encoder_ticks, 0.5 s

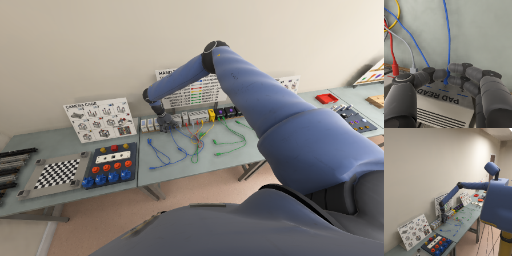R joints 89 2 -126 77 -65 5 71, 781 27 43, -2 -18 -98, -9 98 -18, 1, tips 0 -13 159, 15 9 160, -15 10 161. Torso joints 864. Base. Head -12 52. Camera 130 -18 872, 60 -13 -79, -21 -98 0
3063,2073,610,2921,1311,2110,2854,1,0,-13,159,15,9,160,-15,10,161,864,0,0,2048,1912,2639

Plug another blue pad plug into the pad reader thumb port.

3062,2069,609,2902,1311,2118,2840,0,0,0,150,15,-1,154,-15,-1,153,864,0,0,2048,1912,2639
